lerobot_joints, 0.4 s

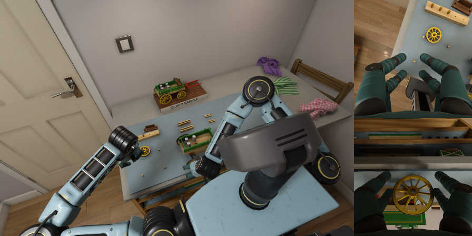R joints 119 -5 -116 126 -105 69 -136, 319 35 852, 47 -1 -88, 0 100 -1, 77, tips 19 -47 131, 19 47 131, -19 47 131, -19 -47 131. L joints 129 80 -113 135 -94 91 -17, 402 299 985, 32 11 -94, 34 -94 0, 23, tips 19 20 131, 19 -20 131, -19 -20 131, -19 20 131. Torso joints 625. Base. Camera -38 188 1629, 66 -16 -74, -33 -94 -8
{"right_j1.pos": 118.9, "right_j2.pos": -5.3, "right_j3.pos": -116.0, "right_j4.pos": 126.2, "right_j5.pos": -105.4, "right_j6.pos": 69.0, "right_j7.pos": -135.9, "right_grip.pos": 69, "right_thumb_x.pos": 18.9, "right_thumb_y.pos": -46.9, "right_thumb_z.pos": 131.5, "right_index_x.pos": 18.6, "right_index_y.pos": 46.8, "right_index_z.pos": 131.0, "right_middle_x.pos": -18.6, "right_middle_y.pos": 47.2, "right_middle_z.pos": 130.9, "right_ring_x.pos": -18.6, "right_ring_y.pos": -47.3, "right_ring_z.pos": 131.0, "left_j1.pos": 129.4, "left_j2.pos": 80.5, "left_j3.pos": -112.9, "left_j4.pos": 135.5, "left_j5.pos": -93.6, "left_j6.pos": 91.0, "left_j7.pos": -16.9, "left_grip.pos": 21, "left_thumb_x.pos": 18.6, "left_thumb_y.pos": 19.8, "left_thumb_z.pos": 131.1, "left_index_x.pos": 18.6, "left_index_y.pos": -19.7, "left_index_z.pos": 131.2, "left_middle_x.pos": -18.6, "left_middle_y.pos": -19.7, "left_middle_z.pos": 131.3, "left_ring_x.pos": -18.6, "left_ring_y.pos": 19.7, "left_ring_z.pos": 131.2, "t1.pos": 624.8, "forward.pos": 0.0, "left.pos": 0.0, "turn_left.pos": 0.0}

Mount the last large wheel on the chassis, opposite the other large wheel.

{"right_j1.pos": 118.9, "right_j2.pos": -4.7, "right_j3.pos": -116.5, "right_j4.pos": 126.1, "right_j5.pos": -105.7, "right_j6.pos": 68.6, "right_j7.pos": -136.3, "right_grip.pos": 70, "right_thumb_x.pos": 18.9, "right_thumb_y.pos": -47.2, "right_thumb_z.pos": 130.9, "right_index_x.pos": 18.6, "right_index_y.pos": 47.0, "right_index_z.pos": 131.6, "right_middle_x.pos": -18.6, "right_middle_y.pos": 35.1, "right_middle_z.pos": 131.8, "right_ring_x.pos": -18.6, "right_ring_y.pos": -34.2, "right_ring_z.pos": 131.0, "left_j1.pos": 129.3, "left_j2.pos": 80.5, "left_j3.pos": -112.9, "left_j4.pos": 135.4, "left_j5.pos": -93.6, "left_j6.pos": 91.0, "left_j7.pos": -16.9, "left_grip.pos": 21, "left_thumb_x.pos": 18.6, "left_thumb_y.pos": 20.3, "left_thumb_z.pos": 131.8, "left_index_x.pos": 18.6, "left_index_y.pos": -19.8, "left_index_z.pos": 131.2, "left_middle_x.pos": -18.6, "left_middle_y.pos": -20.0, "left_middle_z.pos": 131.4, "left_ring_x.pos": -18.6, "left_ring_y.pos": 20.0, "left_ring_z.pos": 131.3, "t1.pos": 624.8, "forward.pos": -0.1, "left.pos": 0.0, "turn_left.pos": 0.0}
